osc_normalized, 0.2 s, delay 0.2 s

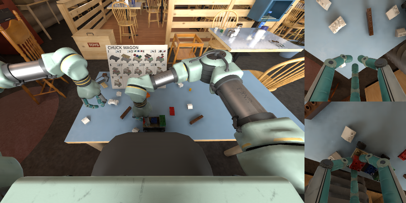R 372 43 781, -3 -7 -100, -2 -100 7, 25, tips 0 -16 143, 20 8 145, -22 9 145. L 420 280 861, 0 0 -100, -23 -97 0, 16, tips 0 16 146, 14 -8 146, -13 -8 147. Base. Head 0 52. Camera 101 2 1289, 62 0 -79, 0 -100 0

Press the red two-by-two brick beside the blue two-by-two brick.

[0.000, 0.003, -0.001, 0.000, 0.000, 0.000, 0.86, 0.000, 0.000, 0.000, 0.000, 0.000, 0.000, 0.000, 0.000, 0.000, 0.000, 0.000, 0.000, 0.000, 0.000, 0.000, 0.78, 0.000, 0.000, 0.000, 0.000, 0.000, 0.000, 0.000, 0.000, 0.000, 0.000, 0.000, 0.000, 0.000, 0.000]
